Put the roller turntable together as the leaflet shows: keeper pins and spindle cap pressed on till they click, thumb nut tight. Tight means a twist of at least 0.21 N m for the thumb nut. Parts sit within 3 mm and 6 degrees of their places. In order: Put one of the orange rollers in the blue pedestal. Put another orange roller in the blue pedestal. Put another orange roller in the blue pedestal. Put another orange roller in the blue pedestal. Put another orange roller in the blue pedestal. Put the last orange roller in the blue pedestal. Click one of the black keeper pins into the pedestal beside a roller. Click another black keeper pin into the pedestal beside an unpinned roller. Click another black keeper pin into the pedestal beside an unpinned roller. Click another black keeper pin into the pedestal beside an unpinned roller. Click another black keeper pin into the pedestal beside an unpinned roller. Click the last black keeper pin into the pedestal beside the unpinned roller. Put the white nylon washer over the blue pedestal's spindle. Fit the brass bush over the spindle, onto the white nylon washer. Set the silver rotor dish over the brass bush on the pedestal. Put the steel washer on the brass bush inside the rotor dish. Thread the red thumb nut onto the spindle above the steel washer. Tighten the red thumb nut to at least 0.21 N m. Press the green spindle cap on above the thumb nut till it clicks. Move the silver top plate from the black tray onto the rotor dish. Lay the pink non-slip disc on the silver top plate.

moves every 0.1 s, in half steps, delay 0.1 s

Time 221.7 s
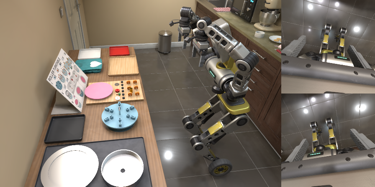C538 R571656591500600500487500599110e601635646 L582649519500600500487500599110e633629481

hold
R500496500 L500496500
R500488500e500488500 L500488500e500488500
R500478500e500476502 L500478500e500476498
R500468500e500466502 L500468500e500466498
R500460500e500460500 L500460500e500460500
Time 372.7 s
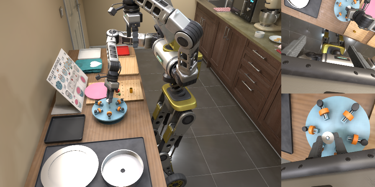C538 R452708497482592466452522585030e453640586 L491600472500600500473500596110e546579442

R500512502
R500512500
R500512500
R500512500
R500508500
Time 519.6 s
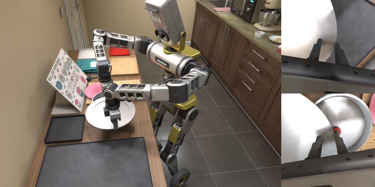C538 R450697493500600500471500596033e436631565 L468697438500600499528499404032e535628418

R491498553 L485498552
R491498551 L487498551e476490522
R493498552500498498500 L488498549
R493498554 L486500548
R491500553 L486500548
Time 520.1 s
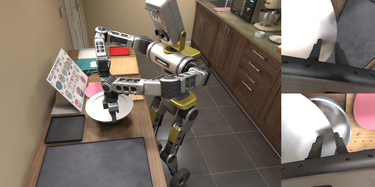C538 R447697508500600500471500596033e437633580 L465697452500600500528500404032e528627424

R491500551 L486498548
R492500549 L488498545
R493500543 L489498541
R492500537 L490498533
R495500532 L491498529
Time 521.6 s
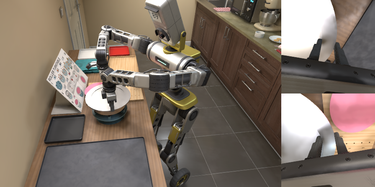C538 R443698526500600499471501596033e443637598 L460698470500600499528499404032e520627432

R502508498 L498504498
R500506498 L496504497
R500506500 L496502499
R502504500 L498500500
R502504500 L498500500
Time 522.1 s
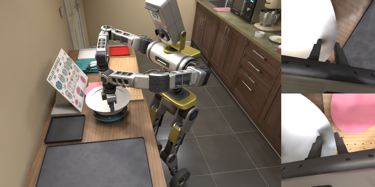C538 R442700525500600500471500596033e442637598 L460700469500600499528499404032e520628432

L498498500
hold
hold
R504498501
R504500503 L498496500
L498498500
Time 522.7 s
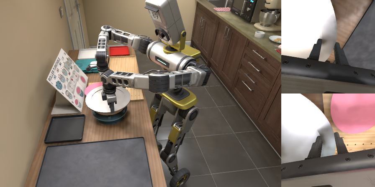C538 R443701526500600500471500596033e442637598 L460700470500600500528499404032e520628432

R504502501 L498500500
R502502500
R502502498 L498500498
R502502500
R502502500 L498500500
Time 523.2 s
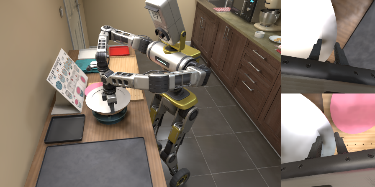C538 R443701526500600500471500596033e442638597 L460701470500600500528500404032e519628432

R502502500
hold
hold
hold
R502500500 L498498500
hold
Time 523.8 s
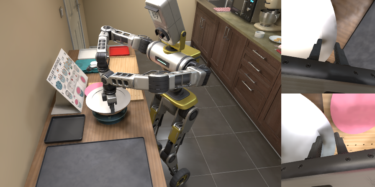C538 R443702526500600500471500596033e442638597 L461702470500600500528499404032e519629432

R502502500 L498500500
R502504500 L498500500
L498500498
R502502500 L498500498
R502502500
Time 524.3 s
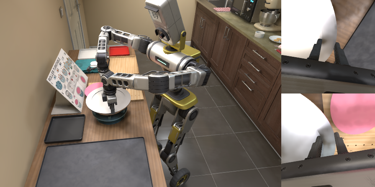C538 R443703526500600500471500596033e442638597 L461702470500600500528500404032e519629432

L498498498
R500502500
hold
hold
R502502500 L496500497
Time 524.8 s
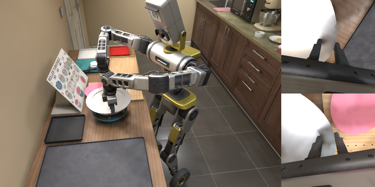C538 R443703526500600500471500596033e442638597 L461703470500600500528500404032e519629432

R502504500
L498500498
hold
hold
R502504500500498500514 L498500498500496500514
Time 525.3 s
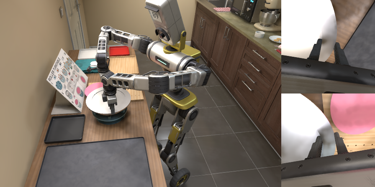C538 R443703526500600500471500596033e442638597 L461703470500600500528500404032e519629432

hold
hold
hold
hold
hold
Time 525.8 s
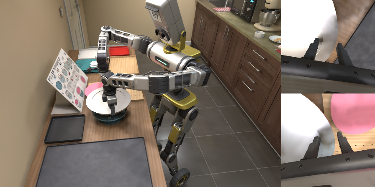C538 R443703526500600500470500595047e442638597 L460703469500600500530500405046e519629432

R500500500 L500496500
R498492500 L500488500
R498478500 L500476500
R500462502 L502464500
R500466502 L502468500
R500484500 L502484500
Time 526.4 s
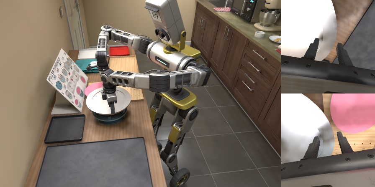C538 R443698526500600500470500595047e443637598 L461698469500600500530500405046e520627432

hold
R498500500
hold
B500500497
R500500500 B500500489
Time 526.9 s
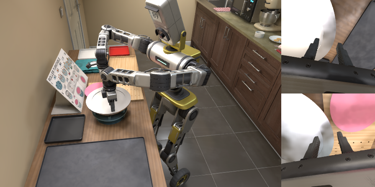C538 R443696526500600500470500595047e443637598 L461696469500600500530500405046e520626432

B500500478
L500500502 B500500467
R500500502 B500500456
L498500502 B500500446
L498500502500502500500 B500500438
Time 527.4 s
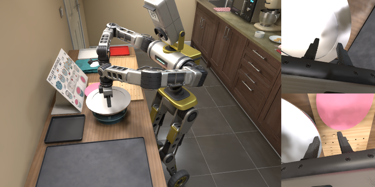C538 R443696539500600500482500598047e450637608 L454696481500600500519500402046e511626436

R502500502500502500500 L500500502 B500500432
B500500427
B500500423
B500500422
B500500423
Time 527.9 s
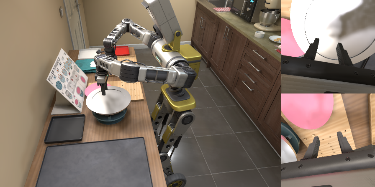C538 R452696571500600500513500599047e481637637 L444696513500600500488500401046e484626454

B500500425
B500500428
B500500434
B500500442
B500500451
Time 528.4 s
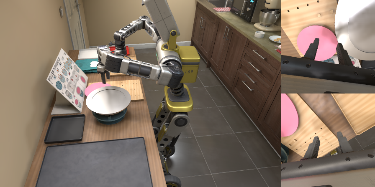C538 R466696596500600500538500593047e511637652 L444696541500600499462500407046e467626474

B500500460
R498500500 B500500470
L500500498 B500500482
R498500498
R498500498500498500500
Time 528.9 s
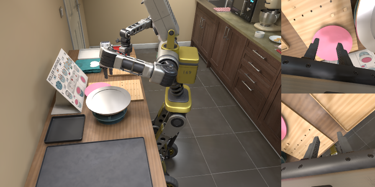C538 R473696604500600500547500588047e523637655 L446696551500600499453500411046e462626483

hold
R500500500
L500500500
hold
L500500500500498500500
L500500500
hold
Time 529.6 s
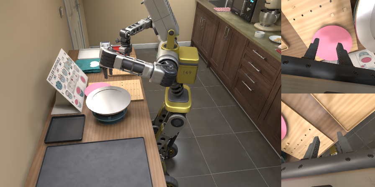C538 R472696604500600500546500589047e523637655 L446696551500600500454500411046e462626482

hold
R488500488500516500500 L483498493500488500500
R474502475500532500500 L468496486500474500500
R469504470500538500500 L461496481500468498500
R470504473498540500500 L461498481500470498500
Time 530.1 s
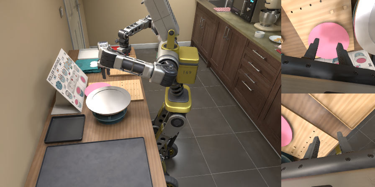C538 R469697600500600500559500581047e519636654 L441695549500600500466500406046e462626482

R472504475498540500500 L461498481500470500500
R470506473500538500500 L461500481500470500500
R469508470500538500500 L461500479500470500500
R468508472498538500500 L461502479500470500500
R472508475498538502500e469492479 L463504479500470500500
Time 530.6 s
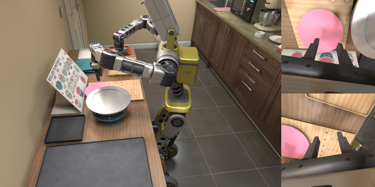C538 R461698592500600499584500554047e508635648 L431695543501600500494500400046e461627480

R472508473500538502504 L463506479500470500505
R472508473500538500500 L463504479500470500500
R474510473500538500497 L465506480500470500496
R474514475498538500500 L467510480500470500500
R474516475498538500500 L467514478500470500500
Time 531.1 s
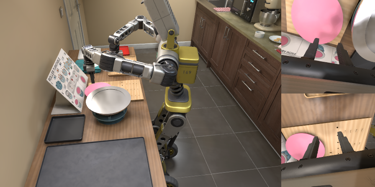C538 R453701585500600499598501521048e500634641 L421697538501600501522500403047e461630479

R474516475500538500500 L467518478500470500500
R476516476500538502500 L469524479500470500500
R478520476500538502500 L474528483500470500500
R479522478500538500500 L478532486500470500505
R481526479500538500505e478504476 L482536487500470500500
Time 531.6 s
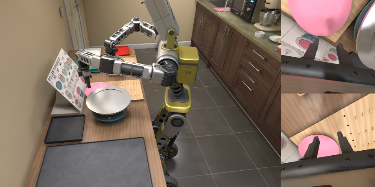C538 R446706578499600498598500481048e491636634 L412704532502600501552500414053e460635479

R481528479498538500500 L484538489500470500497
R485530481498538502497 L489542492500470500500
R488534486500538502500 L493544495500470500500
R491536490500538500500 L494544497500470500500
R495538493500534500500 L494542499500472500500
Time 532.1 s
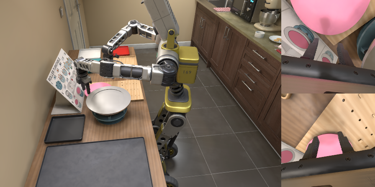C538 R443714574498600498587501450050e487639629 L410714530502600502572500431050e459640480

R496538497500522500500 L498538500500482500500
R498532500 L500530502
R500518500 L500516500
L500506500
hold
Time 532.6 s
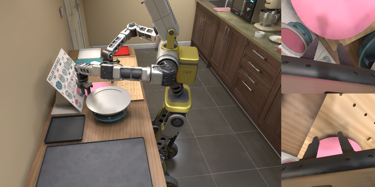C538 R442722573498600498579500439050e485643627 L409722530502600502579500439050e459646482

hold
R500504500 L498504500
R498510502 L498508500
R500512502 L498512500
R500512500 L498512500
R500512500 L498512500
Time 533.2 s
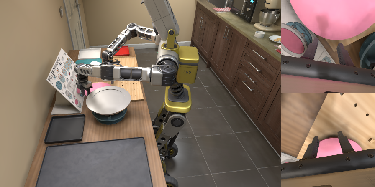C538 R442723573498600498579500439050e485644627 L409723530502600502579500439050e459647483

R500512500 L498512500
R500512500 L500512498
R500512498 L500510498
L500506500
R500502500
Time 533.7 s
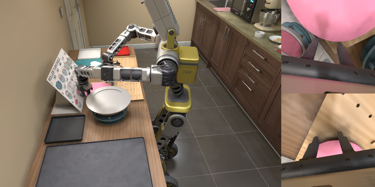C538 R442727573498600498579500439050e485646626 L408727529502600502579500439050e459649483

hold
hold
R498502498 L502500502
L503500505
R498500498 L503500505
R498500498 L503500505
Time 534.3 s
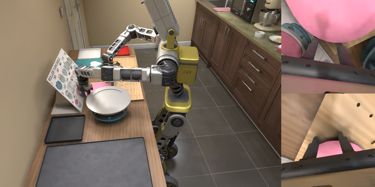C538 R442727573498600498579500439050e485646626 L409727530502600502579500439050e459649484

R497500495 L503500505
R497500495 L504500503
hold
hold
L503500505
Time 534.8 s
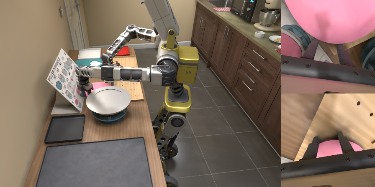C538 R441727572499600499579500439050e484646625 L409727530501600501579500439050e459649484

R497498495
L503498505
R497496495
R497494495 L505496505
R496490497 L505492507
R498488500 L505490509
R498488500 L504490511
R498490500 L505492509
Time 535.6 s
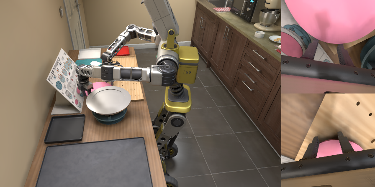C538 R441726573499600499579500439050e484645626 L409726531501600501579500439050e459648484

R498490500 L505494509
hold
hold
hold
R496496497 L505498507
R496492497 L505494509
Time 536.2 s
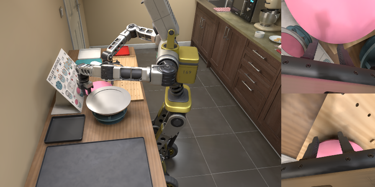C538 R442725573499600499579500439050e485645626 L409724531501600501579500439050e459647484

R496486499 L504488511
R498482502 L504484513
R498478502 L504478513
R496472501 L504474513
R496466501e505478505 L506468513
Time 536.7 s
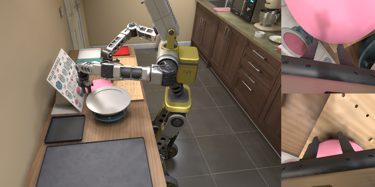C538 R442720575499600499579500439050e486642628 L409720533501600501579500439050e459645485

R498462502 L506462513
R498458500 L506458511
R498456500 L507458509
R496456497 L505458507
R497456495 L503458507
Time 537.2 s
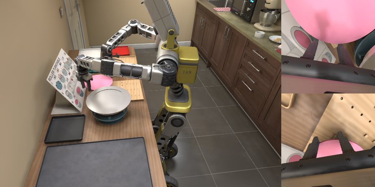C538 R442711576499600499579500439050e487638629 L410710534501600501579500439050e460640484

R499456494 L505458505
R499456492 L508460503
R502458488 L509462497
R503462480 L512466492
R507468473 L513472482
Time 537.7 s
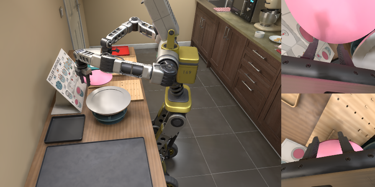C538 R443700574499600499579500439050e489632629 L410699532501600501579500439050e460633481

R510476465 L517478474
R513484462 L519484471e505474460
R515490460e491486482 L521490469
R513492460 L521496469
R513494460 L522500467
